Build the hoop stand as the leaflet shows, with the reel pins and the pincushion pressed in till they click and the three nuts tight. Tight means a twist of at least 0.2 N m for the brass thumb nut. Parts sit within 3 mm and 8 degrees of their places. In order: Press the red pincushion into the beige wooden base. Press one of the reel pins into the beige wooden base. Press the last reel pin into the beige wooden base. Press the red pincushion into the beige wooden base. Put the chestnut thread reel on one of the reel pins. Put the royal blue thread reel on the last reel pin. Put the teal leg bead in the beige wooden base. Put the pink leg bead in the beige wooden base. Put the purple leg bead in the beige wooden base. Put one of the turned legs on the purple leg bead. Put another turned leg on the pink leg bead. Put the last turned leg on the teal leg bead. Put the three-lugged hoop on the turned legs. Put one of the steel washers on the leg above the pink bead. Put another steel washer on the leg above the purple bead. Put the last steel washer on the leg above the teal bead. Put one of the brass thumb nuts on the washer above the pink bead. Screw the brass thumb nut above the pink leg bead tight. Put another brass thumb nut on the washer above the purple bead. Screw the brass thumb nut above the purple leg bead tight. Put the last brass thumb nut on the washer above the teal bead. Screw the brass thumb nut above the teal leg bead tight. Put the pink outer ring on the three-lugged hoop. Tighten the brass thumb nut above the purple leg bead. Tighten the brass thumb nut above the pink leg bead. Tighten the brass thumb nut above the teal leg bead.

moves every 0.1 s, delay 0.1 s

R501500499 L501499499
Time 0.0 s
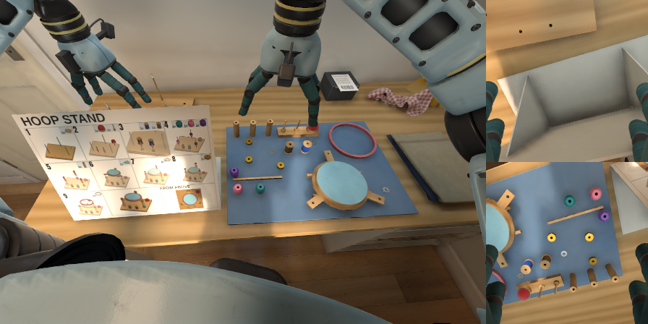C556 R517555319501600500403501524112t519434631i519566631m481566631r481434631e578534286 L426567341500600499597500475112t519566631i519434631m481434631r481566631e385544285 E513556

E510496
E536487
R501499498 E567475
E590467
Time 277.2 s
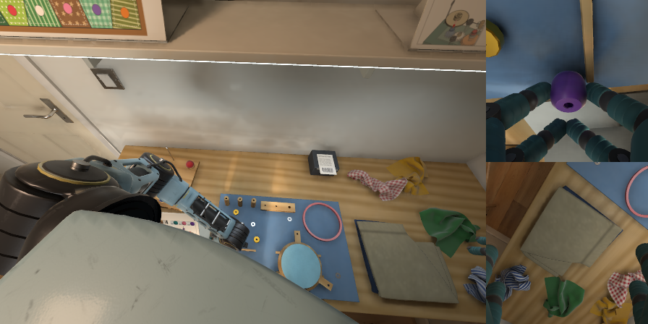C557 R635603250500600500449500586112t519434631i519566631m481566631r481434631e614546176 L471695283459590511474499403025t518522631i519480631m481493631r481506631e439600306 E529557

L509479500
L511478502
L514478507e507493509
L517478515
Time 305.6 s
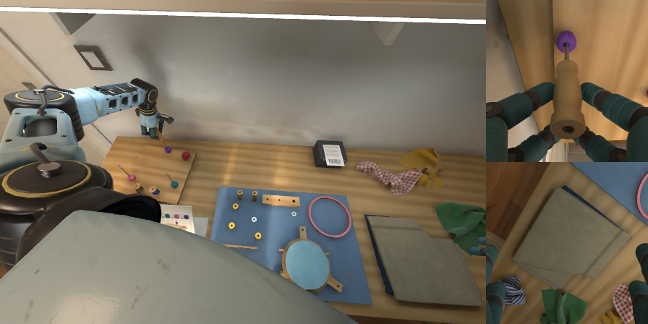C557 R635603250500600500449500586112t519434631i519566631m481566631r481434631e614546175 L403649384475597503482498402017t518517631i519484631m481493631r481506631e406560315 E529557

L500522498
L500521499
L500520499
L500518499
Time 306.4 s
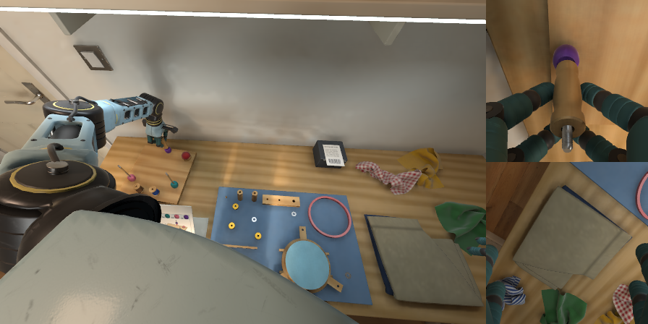C557 R635603250500600500449500586112t519434631i519566631m481566631r481434631e614546175 L403663384475597503482499402017t518517631i519483631m481493631r481506631e412568318 E529557

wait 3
Lt500498499i500503499m500502499r500498499
Lt500501500i500501500m500501500r500501500
Lt500502500i500498500m500498500r500502500
Lt500504500i500496500m500496500r500504500
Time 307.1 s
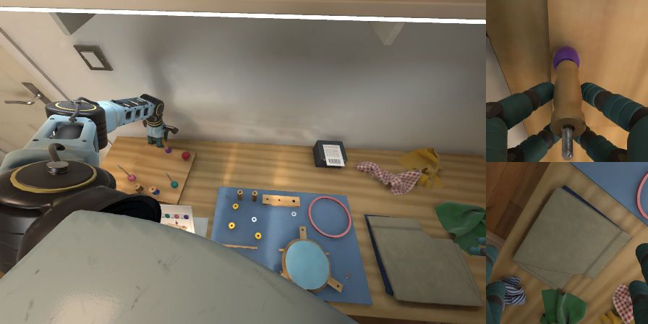C557 R635603250500600500449500586112t519434631i519566631m481566631r481434631e614546175 L403663384475597503482499402019t518518631i519483631m481493631r481507631e413569318 E529557

Lt500510500i500489500m500484500r500516500
Li500489500m500483500r500517500
Lt500504500i500495500m500486500
Lr500507500
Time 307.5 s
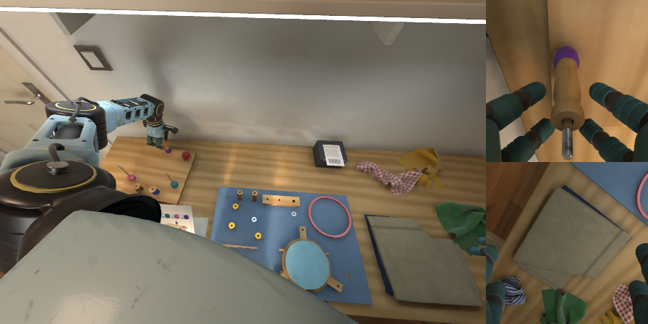C557 R635603250500600500449500586112t519434631i519566631m481566631r481434631e614546175 L403663384475597503482499402037t518527631i519473631m481479631r481521631e413569318 E529557

hold
hold
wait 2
L503498499
L506496499
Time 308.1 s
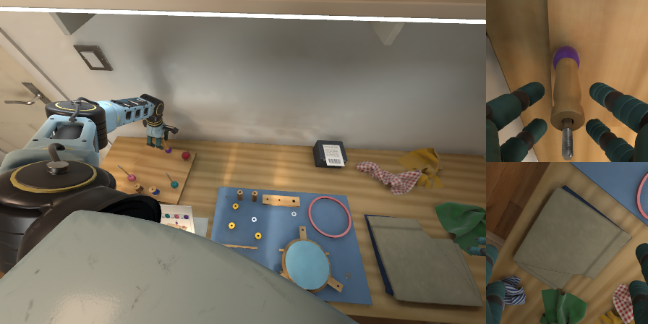C557 R635603250500600500449500586112t519434631i519566631m481566631r481434631e614546175 L403663384475597503482499402037t518526631i519473631m481474631r481525631e413569318 E529557

L511493498
L516491496
L523486494
L529483492
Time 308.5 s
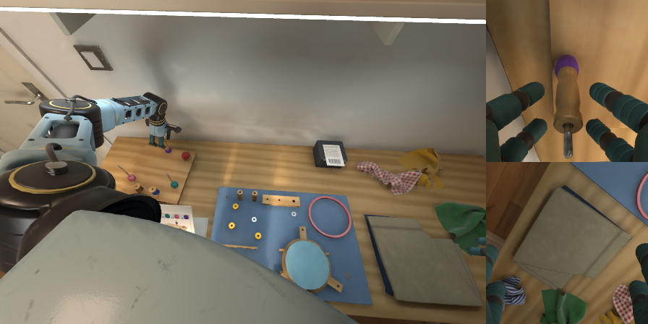C557 R635603250500600500449500586112t519434631i519566631m481566631r481434631e614546175 L408661383475597503482499402037t518526631i519473631m481474631r481526631e412567317 E529557

L535482489
L540485486
L543489481500499500500e498492501
L545492477500498500500
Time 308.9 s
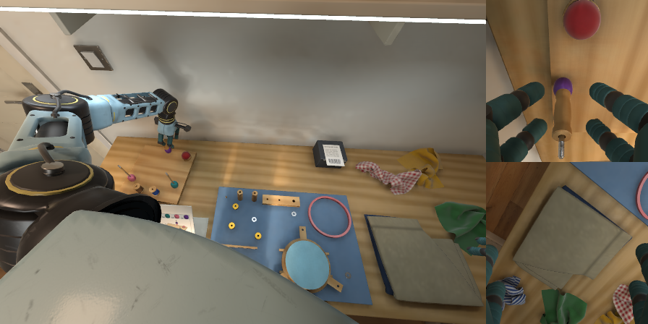C557 R635603250500600500449500586112t519434631i519566631m481566631r481434631e614546175 L421655379475597504482499402037t518526631i519473631m481474631r481526631e409563317 E529557

L545492473
L546492471500498500500
L546493471500498500500
L546494471
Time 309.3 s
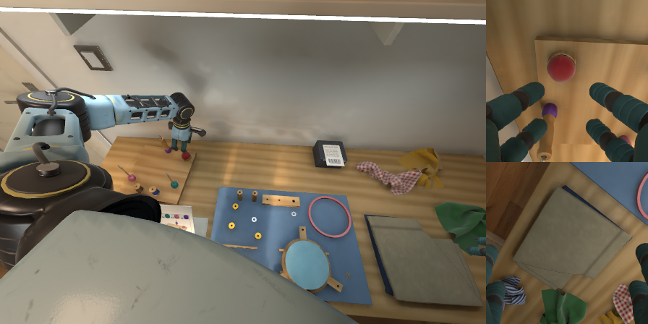C557 R635603250500600500449500586112t519434631i519566631m481566631r481434631e614546175 L437652370474597504484500401037t518526631i519473631m481474631r481526631e408562317 E529557

L546496470499498500500
L546497469
L545499468e516506510
L544500468500499500500
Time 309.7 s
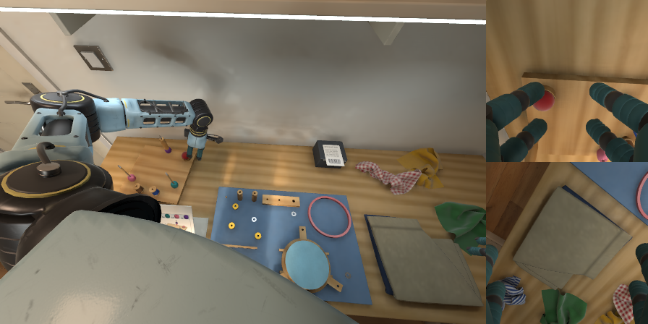C557 R635603250500600500449500586112t519434631i519566631m481566631r481434631e614546175 L454651359474596503486500401037t518526631i519473631m481474631r481526631e411564318 E529557

L542499466
L541499464
L539501463
L539503463
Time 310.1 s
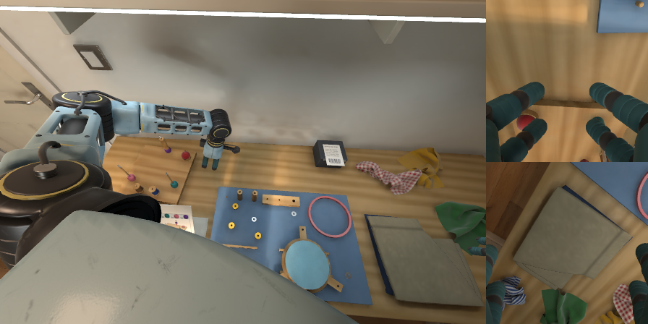C557 R635603250500600500449500586112t519434631i519566631m481566631r481434631e614546175 L469651347474596503487500401037t518526631i519473631m481474631r481526631e417566321 E529557

L540503464
L540503465
L536506468e530513506
L530510471
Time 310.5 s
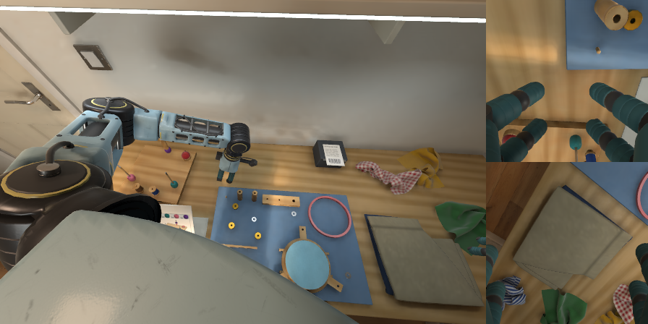C557 R635603250500600500449500586112t519434631i519566631m481566631r481434631e614546175 L484652334473596503487500401037t518526631i519473631m481474631r481526631e426571324 E529557

L523512475
L518513478
L513513483
L508513488500500500500
